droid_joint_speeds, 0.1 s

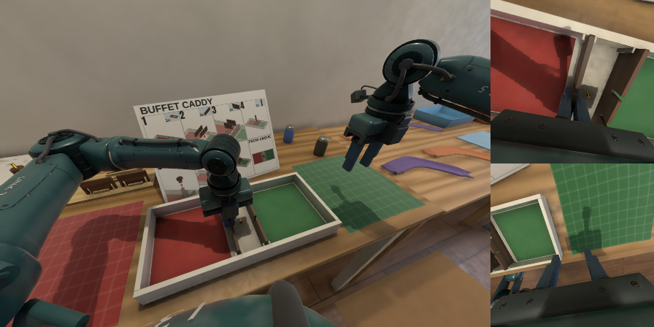R joints 103 40 -84 93 -79 103 -155, 476 -187 173, 0 0 -100, 50 -87 0, 45. L joints 85 38 -85 124 87 -94 116, 347 107 37, 0 0 -100, 50 -87 0, 6. Torso joints 252. Base. Camera 114 17 414, 78 16 -61, 20 -98 0

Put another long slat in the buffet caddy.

[0.00, 0.00, 0.00, 0.00, 0.00, 0.00, 0.00, 0.59, 0.02, 0.00, 0.02, 0.00, 0.03, -0.02, 0.00, 0.94, 0.000, 0.000, 0.000, 0.00]
